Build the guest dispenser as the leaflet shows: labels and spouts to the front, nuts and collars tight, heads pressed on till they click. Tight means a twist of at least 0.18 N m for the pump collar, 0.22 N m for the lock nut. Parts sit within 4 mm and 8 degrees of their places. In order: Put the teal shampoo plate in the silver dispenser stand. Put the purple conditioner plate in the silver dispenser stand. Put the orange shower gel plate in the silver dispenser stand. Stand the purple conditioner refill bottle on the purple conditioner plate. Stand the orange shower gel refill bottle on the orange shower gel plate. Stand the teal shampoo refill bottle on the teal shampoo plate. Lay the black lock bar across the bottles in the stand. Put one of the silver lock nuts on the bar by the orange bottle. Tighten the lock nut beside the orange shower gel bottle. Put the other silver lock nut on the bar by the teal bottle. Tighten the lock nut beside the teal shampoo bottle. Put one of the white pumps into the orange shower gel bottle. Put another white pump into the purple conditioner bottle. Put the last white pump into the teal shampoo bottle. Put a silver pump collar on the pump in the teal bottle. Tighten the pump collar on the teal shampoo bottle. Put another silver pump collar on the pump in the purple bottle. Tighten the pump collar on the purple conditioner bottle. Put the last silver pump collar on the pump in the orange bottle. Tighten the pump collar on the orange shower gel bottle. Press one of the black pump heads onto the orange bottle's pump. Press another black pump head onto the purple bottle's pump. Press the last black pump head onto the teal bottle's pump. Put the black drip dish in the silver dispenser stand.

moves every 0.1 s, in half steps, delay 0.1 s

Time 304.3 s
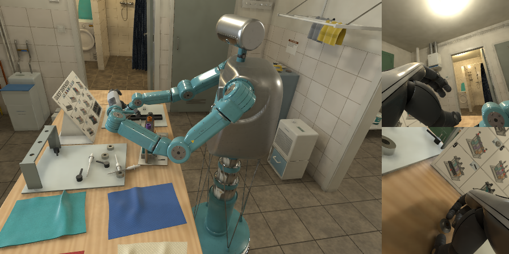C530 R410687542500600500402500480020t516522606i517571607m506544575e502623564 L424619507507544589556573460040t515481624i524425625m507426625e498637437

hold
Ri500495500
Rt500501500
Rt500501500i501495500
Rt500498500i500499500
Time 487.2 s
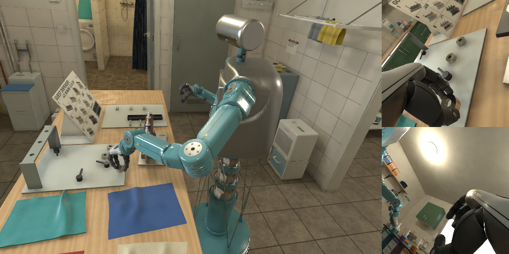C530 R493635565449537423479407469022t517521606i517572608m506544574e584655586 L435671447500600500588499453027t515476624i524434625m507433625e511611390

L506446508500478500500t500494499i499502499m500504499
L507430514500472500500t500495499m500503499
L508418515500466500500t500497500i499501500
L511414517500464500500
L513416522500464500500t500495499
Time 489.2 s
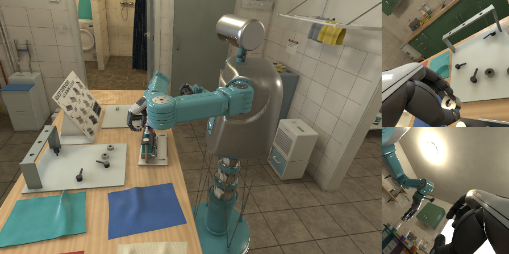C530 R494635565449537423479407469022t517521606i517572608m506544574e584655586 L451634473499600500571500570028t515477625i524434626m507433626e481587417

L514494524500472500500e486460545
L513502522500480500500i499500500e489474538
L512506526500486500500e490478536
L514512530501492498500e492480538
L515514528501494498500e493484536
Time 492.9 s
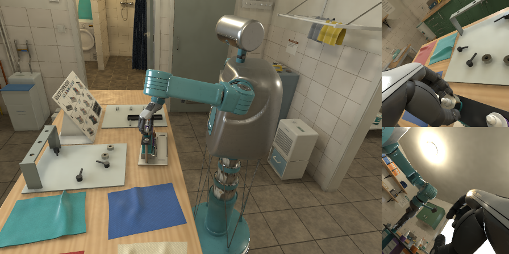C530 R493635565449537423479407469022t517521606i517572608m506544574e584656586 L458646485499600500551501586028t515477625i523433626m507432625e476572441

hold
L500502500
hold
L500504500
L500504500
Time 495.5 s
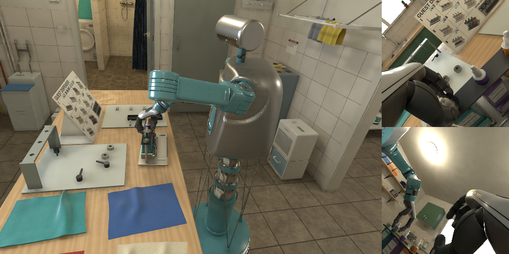C530 R494635565449537423479407469022t517521606i517572608m506544574e584655586 L458647485499600500600501494024t516474624i524435625m506433625e482567420

L500502500500574500500e534520432
L500500497501574498500e535526436
L501500498500574497500e531524448
L500502500500572500500e523508467
L500502500500570500500e514496483
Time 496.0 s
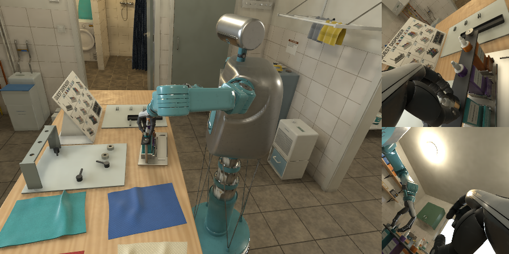C530 R493635565449537423479407469022t517521606i517572608m506544574e584654586 L458647485500600499574500433024t516474624i524435625m506433625e490571404

L500502497500566500500e507494495
L498502499501560498500e501502498
L497502500498554499500e496518499
L497502500498548499500e492526501
L500502500501536498500e493522505
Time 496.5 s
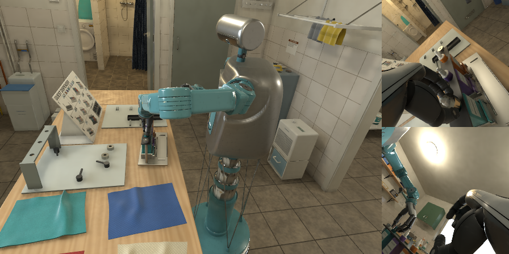C530 R494635565449537423479407469022t517521606i517572608m506544574e584655586 L458647485499600499528500404024t516474624i524435625m506434625e492571402

L500502500501518498500e497512500
L500502500500506500500
hold
hold
L501502498498516499500
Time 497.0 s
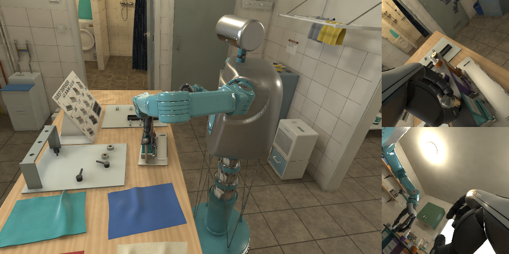C530 R494635565449537423479407469022t517521606i517572608m506544574e584655586 L458647485499600500516500401024t516474624i524436625m506434625e491574402

L503502500498534499500
L501502498500552500500
L498502499500566500500
L498502499500574500500e472524539
L501502498500578500500e469516550
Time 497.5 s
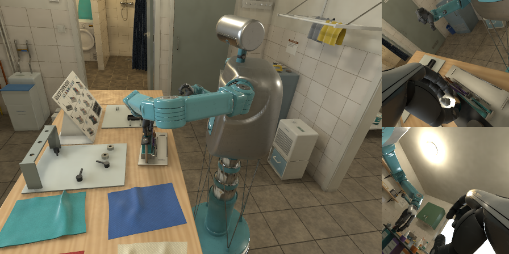C530 R494635565449537423479407469022t517521606i517572608m506544574e584655586 L458647485499600500475500403024t516474624i524436625m506434625e489580405

L501502498500578500500e467514555
L502502501500576500500e468512560
L500502500499576502500e470508564
L501502498499576502500e472504565
L500502500497576500500e475504568
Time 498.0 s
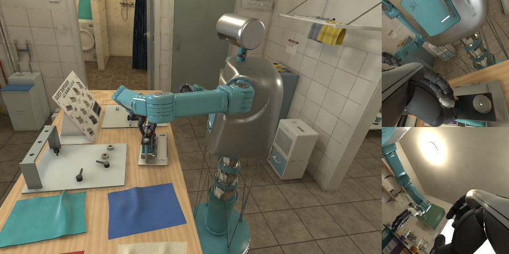C530 R493635565449537423479407469022t517521606i517572608m506544574e584654586 L459648485499600502418500442024t516474624i524436625m506434625e481584419

L498502499497576500500e478502567
L498502499499576502500e483500564
L498502499499576502500e487498559
L497502500499576502500e491496558
L496502502499576502500e493494552
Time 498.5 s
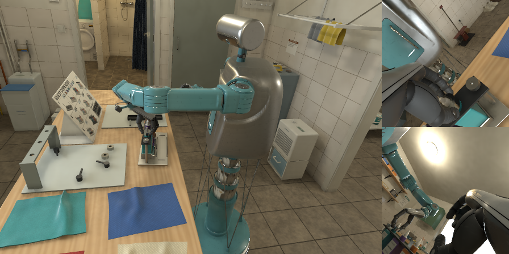C530 R494635565449537423479407469022t517521606i517572608m506544574e584655586 L458648485500600502400500507024t516474624i524436625m506434625e476584435

L499502502499578502500e494492545
L499502502499574502500e496492536
L497500500499560502500e498492524
L497500500499544502500e500492516
L499500502499526502500
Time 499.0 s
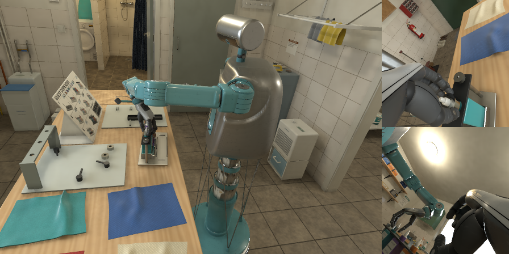C530 R493635565449537423479407469022t517521606i517572608m506544574e584655586 L458648485501600501423500564024t516474624i525436625m506434625e474582445

L500500500
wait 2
Lt500489497i499505499m500506498
Lt501500500i500501500m500501500
Lt500501500i500499500m500499500
Lt500501500i500498500m500498500
Lt500501500i500497500m500497500
Lt500502500i500497500m500497500
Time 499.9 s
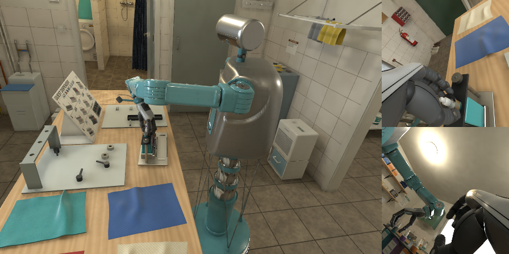C530 R493635565449537423479407469022t517521606i517572608m506544574e584655586 L458648485501600501428500569028t516476625i525434625m506432625e474582446

Lt499508500i500491500m500492500
Lt499507500i499492500m500494500
Lt499504500
hold
hold
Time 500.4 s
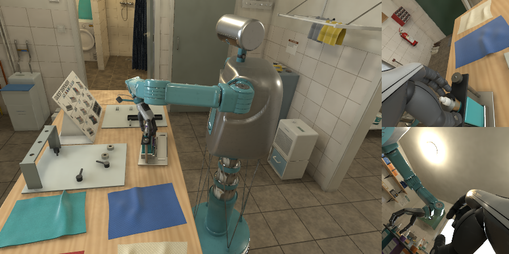C530 R493635565449537423479407469022t517521606i517572608m506544574e584655586 L458648485501600501428500569043t515483625i524424625m506424625e474582446

hold
L500500500500490500500
L500500500500470500500
L500502500500446500500
L501502498500424500500e503508469
L501500498500410500500e504506454
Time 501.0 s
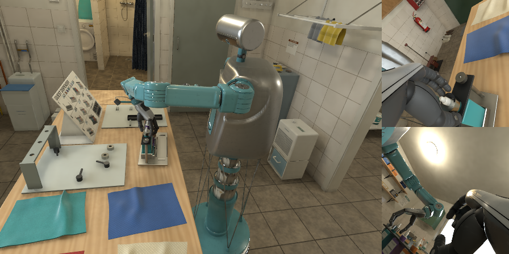C530 R493635565449537423479407469022t517521606i517572608m506544574e584655586 L458648485501600501411500546043t515482625i524424625m506424625e474583444

L500498500500404500500e508504441
L500500500500404500500e512504432
L500500500500404500500e519502424
L503500500500404500500e524500418
L503500500503404500500e529496415
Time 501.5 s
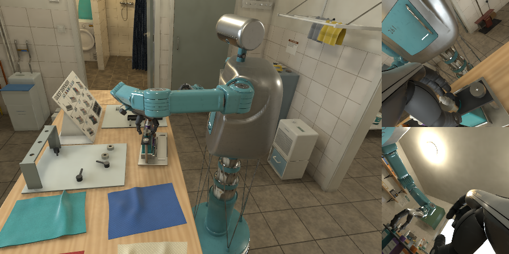C530 R493635565449537423479407469022t517521606i517572608m506544574e584655586 L458648485500600500408500462043t515482625i524424625m506424625e477584429

L500500500503404500500e535492415
L500498500500404500500e540488421
L502500501500404500500e541484430
L500500503502404501500m501500500e540472440
L502502501502412501500
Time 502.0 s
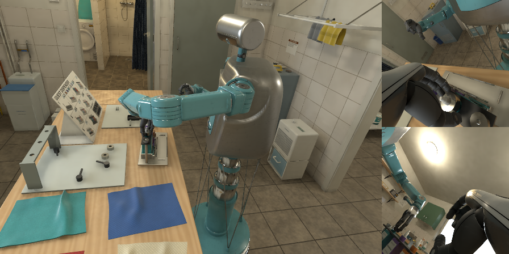C530 R494635565449537423479407469022t517521606i517572608m506544574e584655586 L458648485499600499471499404043t515482625i524424625m506424625e486581408

L502500501502424501500
L502502501500432500500
L502500501501436498500
L503500503501440498500e506498490
Re499504502 L503500503500440500500e507532485
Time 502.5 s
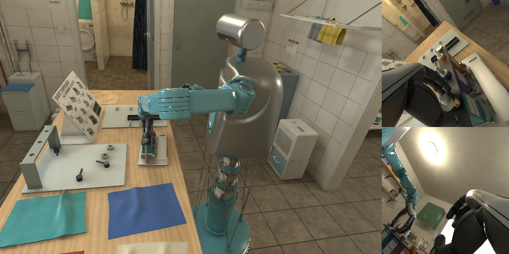C530 R493635565449537423479407469022t517521606i517572608m506544574e584655586 L458648485500600499536499407043t515482625i524424625m507425625e492572402

L499500502500434500500e502540491
L496498502500424500500
L497500503500414500500
L497500503500408503500
L496500502500404503500e457514561
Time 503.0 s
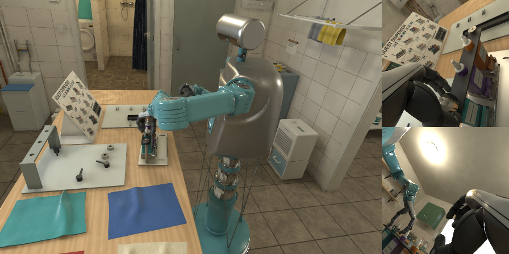C530 R494635565449537423479407469022t517521606i517572608m506544574e584654586 L458648486501600499586499450043t515482625i524424625m507425625e491580402

L497502500500404500500e453510575
L499502502498404499500e455512585
L500500500498402499500e460518589
L500500500497402500500e465510588
L501502498497404497500e471482591
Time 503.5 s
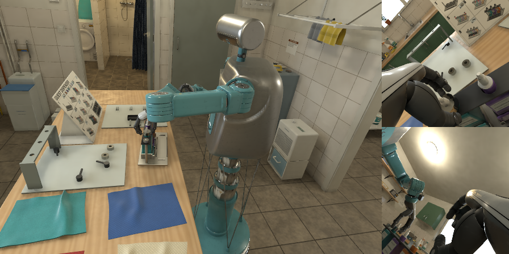C530 R494635565449537423479407469022t517521606i517572608m506544574e584655586 L458648486501600501594499535043t515482625i524424625m507425625e480584420

L500500500498408499500e479452587
L500500500497424500500e488448573
L500498497497446500500e495464550
L500498497498472499500e499480523
Le501490508
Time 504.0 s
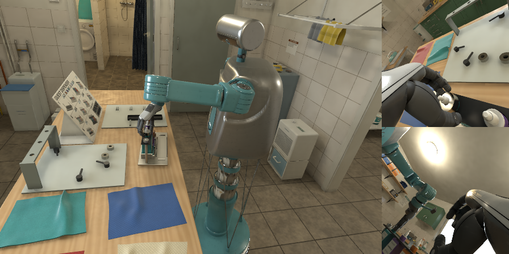C530 R494635565449537423479407469022t517521606i517572608m506544574e584655586 L458648485501600500553500585043t515482625i524424625m507425625e475576439

L500500500500498500500
hold
Lt500499500i500501500m500501500
Lt500494500i500505500m500505500
hold
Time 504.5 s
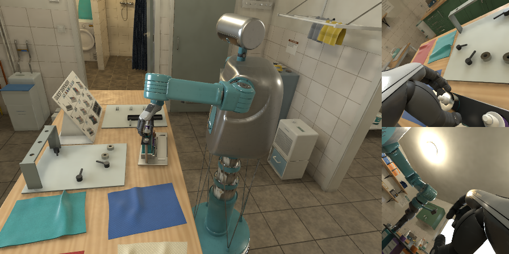C530 R493635565449537423479407469022t517521606i517572608m506544574e584654586 L458648485501600500551499586042t515482625i524425625m507425625e475575440

Lt500495500i500505500m500505500
Lt500495500i500505500m500505500
Lt500496500i500505500m500505500
Lt500495500i500505500m500501500
Lt500496499i500502499m499503499
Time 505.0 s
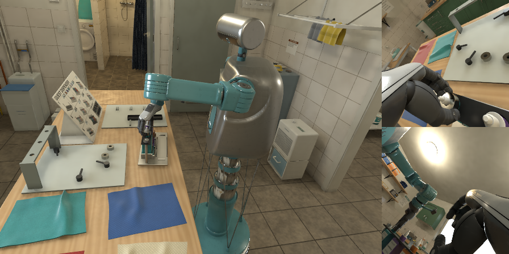C530 R493635565449537423479407469022t517521606i517572608m506544574e584654586 L458648485501600500551500586029t515476625i524432626m507431626e475575440

Lt501487496i499505498m499507497
Lt502479494i499509497m499511496
Lt502478493i498510497m500511496
Lm500512496
Lt501479494i498510498
hold
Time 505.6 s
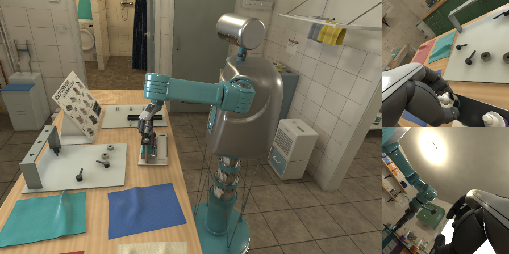C530 R493635565449537423479407469022t517521606i517572608m506544574e584654586 L458648485501600500551500586025t516473624i523434625m506432625e475575440

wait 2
L500500500500518500500
L500500500500538500500
L500500500500558500500
L500500500500574500500
L502500501500582500500e513478443
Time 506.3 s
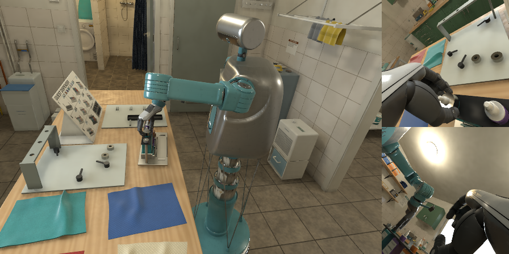C530 R493635565449537423479407469022t517521606i517572608m506544574e584654586 L458648485501600500571500571025t516473624i523434625m506432625e476573437

L502500501500584500500e519478437
L502498501501584498500e525484430
L501498498501584498500e531488422
Re500498500 L503500500502584501500t499479493i499510497e534492425
L502500501500584500500e535496430
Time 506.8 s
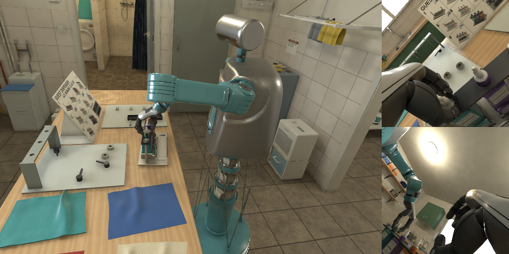C530 R493635565449537423479407469022t517521606i517572608m506544574e584655586 L458648486501600499600499502025t516473624i523434625m506432625e482569420

L502500501501584498500e538506430
L501502498501584498500e537520437
L501502498501584498500e530510455
L501500498501582498500
L501500498502570501500
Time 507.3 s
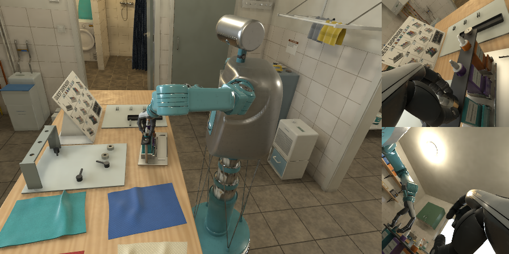C530 R493635565449537423479407469022t517521606i517572608m506544574e584655586 L458649486500600499573499432025t515473624i524434625m506432625e491570404

L500500500502558501500
L498500499500550500500e496494507
L497500500499550502500e497540487
Re500498500 L500500500500558500500e497574482
L501500498500566500500e492574494
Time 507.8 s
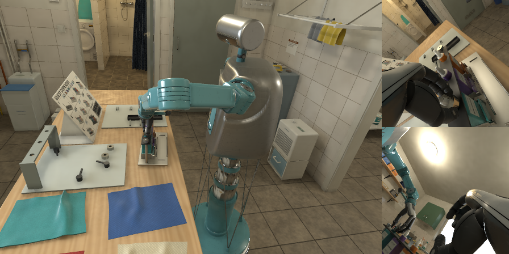C530 R493635565449537423479407469022t517521606i517572608m506544574e584655586 L458648485499600499528499404025t515473624i524435625m506432625e491569404

L501500498500574500500e484558513
L500500500500582500500e476538529
L500500500500586500500e467528548
L500500500500586500500e465520557
L500498500500584500500e465512564
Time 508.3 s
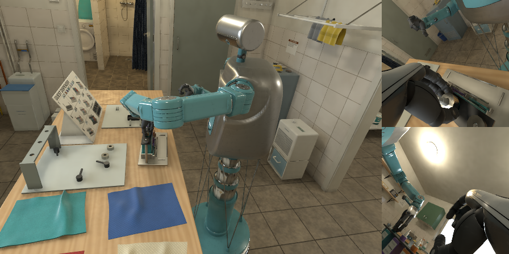C530 R493635565449537423479407469022t517521606i517572608m506544574e584655586 L459648485499600500461500408024t515473624i524435625m506432625e486582408

L500500500500584500500e465510570
L499500502499586502500e470506574
L499500502499586502500e474502575
L500500500499586502500e478498573
L499500502499586502500e482490571
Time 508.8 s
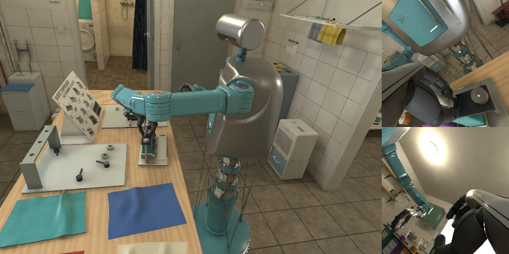C530 R493635565449537423479407469022t517521606i517572608m506544574e584655586 L458648485500600502408501461024t515473624i524435625m506432625e478585426

L499500502499586502500e486486569
L500500503499584502500e491488560
L499500502497584503500e493490552
L499502502497584503500e497490541
L499500502499572502500e498490530
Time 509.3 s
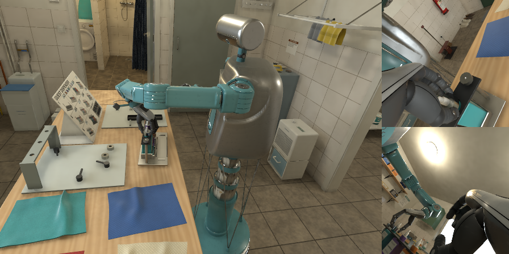C530 R493635565449537423479407469022t517521606i517572608m506544574e584655586 L458649485501600502406500535024t516473624i524435625m506433625e475583442

L500500500499552502500e500490518
L500500500500530503500
hold
hold
hold
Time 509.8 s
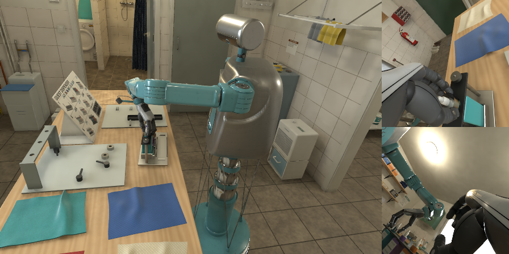C530 R493635565449537423479407469022t517521606i517572608m506544574e584655586 L458649485502600502428500569024t516473624i524435625m506433625e474582446

Lt499488497i499505499m500506498
Lt500499500i500501500m500501500
Lt500501500i500499500m500499500
Lt500501500i500498500m500498500
Lt499501500i500498500m500498500
Lt499502500i500497500m500497500
L498500499499500502500t499507500i500492500m500493500
Lm500494500
hold
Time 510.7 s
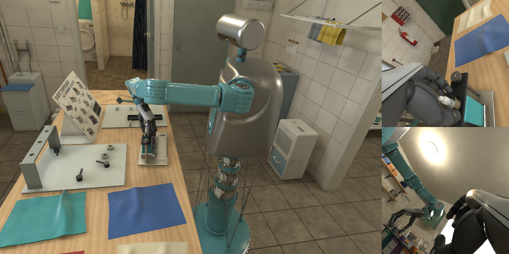C530 R493635565449537423479407469022t517521606i517572608m506544574e584655586 L458649485501600501428500569037t516479624i524428625m506426626e474581446

L500500500t500502500
hold
hold
L500500500500492500500
L500500500500474500500
L500500500500448500500
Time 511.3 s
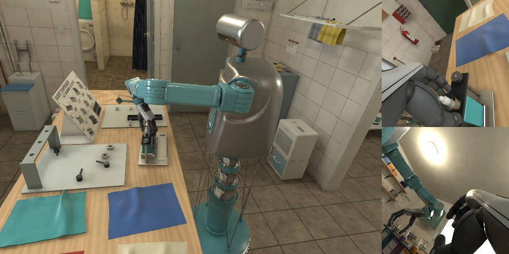C530 R493635565449537423479407469022t517521606i517572608m506544574e584655586 L458649485501600501425500566043t515483624i524424625m506424626e474581446

L501500498500424500500e502508470
L501500498500410500500e503506456
L500500497500406500500e506506443
L498500499500404500500e511506434
L500500500501404498500e518502426
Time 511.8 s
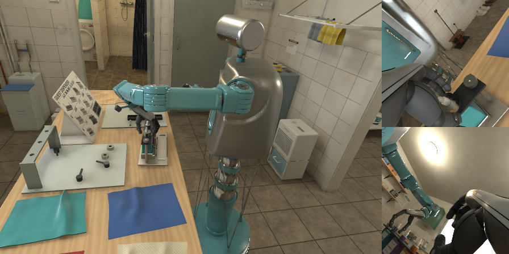C530 R493635565449537423479407469022t517521606i517572608m506544574e584655586 L458649485499600501400499498043t515483624i524424625m506424626e475584437

L502500501501404498500e523498420
L502500501500404500500e528496417
L502498501500404500500e534492416
L502498501502404501500e540486418
L500500500502404501500e541482430
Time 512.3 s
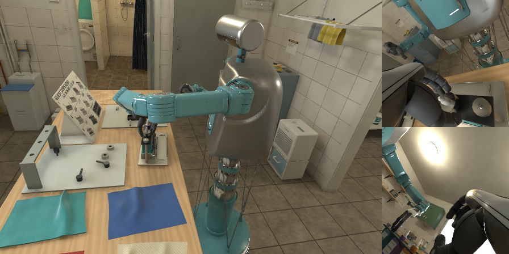C530 R493635565449537423479407469022t517521606i517572608m506544574e584655586 L458649485499600500438499421043t515483624i524424625m506424626e481583417

L500500500501404498500e540474440
L502498501503412500500e534464453
L502500501502426501500
L500500500500436500500
L502500501500440500500
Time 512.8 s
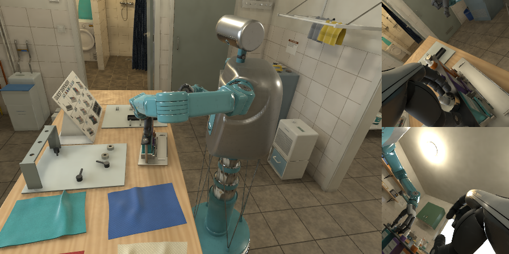C530 R493635565449537423479407469022t517521606i517572608m506544574e584655586 L458649485499600499511500401043t515483624i524424625m506424626e490575403

L504500501500442500500e506478499
L503500503500444500500e506518487
Re500498500 L499500502500444500500e505548481
L497502500500432500500e502566486
L494500501500416500500e489556507
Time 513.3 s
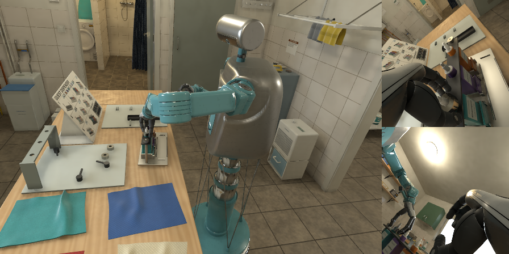C530 R493635565449537423479407469022t517521606i517572608m506544574e584655586 L459649485500600499560499420043t515483624i524424625m506424626e492574401

L494498501502406501500e476536529
L495496503500402503500e461520553
L499500502499402502500e454516571
L499502502500402500500e453514581
L499502502498404499500e457506589
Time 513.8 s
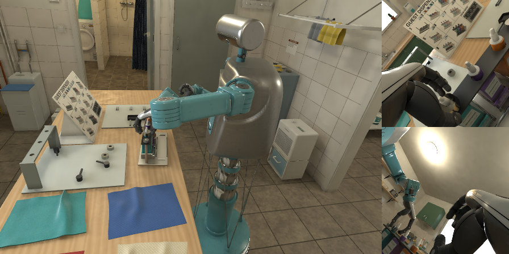C530 R493635565449537423479407469022t517521606i517572608m506544574e584655586 L458648485501600500600499493043t515483624i524424625m506424626e485584410

L498502499497404500500e461506590
L500502500497404500500e467488592
L502502501497404497500e474460593
L499498502497416497500e484446581
L500498500497436500500e493454562
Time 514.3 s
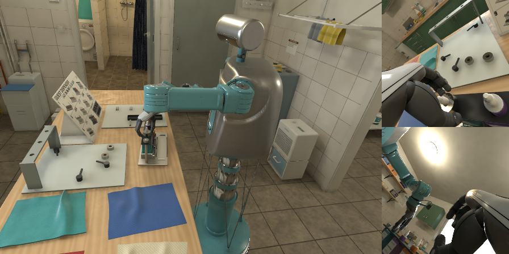C530 R493635565449537423479407469022t517521606i517572608m506544574e584655586 L457649486501600500570499571043t515483624i524424625m506424626e476582432

L501498498499462502500e497472534
L500498497500484500500e500488513
L498500499
hold
hold
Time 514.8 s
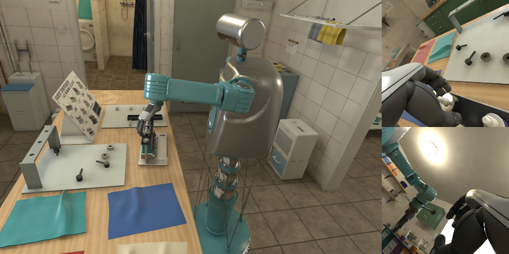C530 R493635565449537423479407469022t517521606i517572608m506544574e584654586 L457649485501600500551499586043t515483624i524424625m506424626e475575440

Lt500495500i500504500m500505500
Lt500494500i500505500m500506500
Li500505500
Lt500495500i500505500m500506500
Lt500496500i500505500m500506500
Lt500499500i500505500m500501500
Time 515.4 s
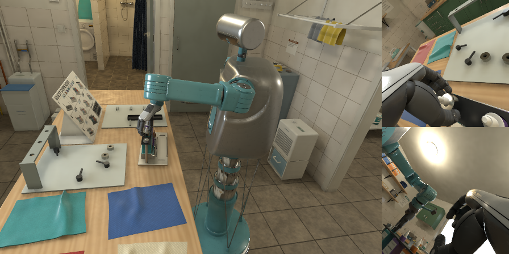C530 R493635565449537423479407469022t517521606i517572608m506544574e584654586 L457649485501600500551499586032t516477624i524430625m506430626e475575440

Lt500501500i500505500m500500499
Li500505500
Lt500492498i499502499m500505498
Lt501483496i499504498m500509497
Lm500508498
